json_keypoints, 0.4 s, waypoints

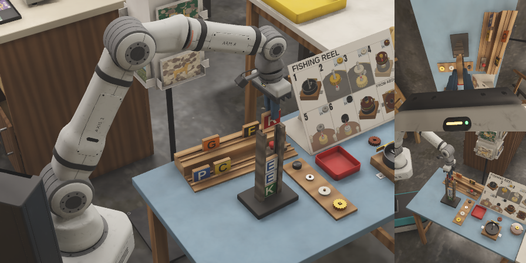R 464 -412 1104, 6 -6 -100, 62 78 -1, 12. Base. Camera -924 -716 2177, 73 27 -63, 33 -94 -3
{"arm": {"points": [456.8, -405.5, 1223.4, 454.1, -425.0, 1104.0, 474.0, -400.0, 1103.7]}, "base": [0.0, 0.0, 0.000]}

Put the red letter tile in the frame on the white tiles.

{"arm": {"points": [457.3, -406.1, 1166.5, 458.5, -420.9, 1047.0, 471.0, -405.3, 1046.8]}, "base": [-0.1, 0.0, 0.000]}
